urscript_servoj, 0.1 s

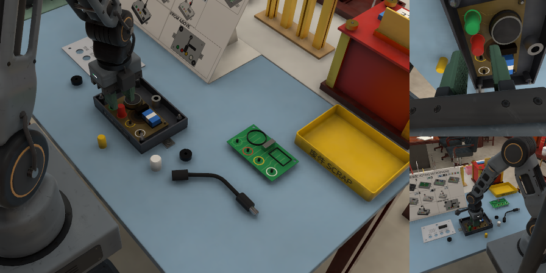R joints -31 25 127 0 28 -60, 366 184 71, 0 0 -100, 100 1 0, 32. Torso joints 505. Base. Camera 10 -482 787, 45 48 -75, 76 -65 4
servoj([-0.5401, 0.4331, 2.2117, 0.0011, 0.4935, -1.0388])
rq_move(168)
set_torso([0.505])
set_base([0.000, 0.000, 0.0000])

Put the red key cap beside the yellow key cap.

servoj([-0.5394, 0.4501, 2.2121, 0.0011, 0.4758, -1.0396])
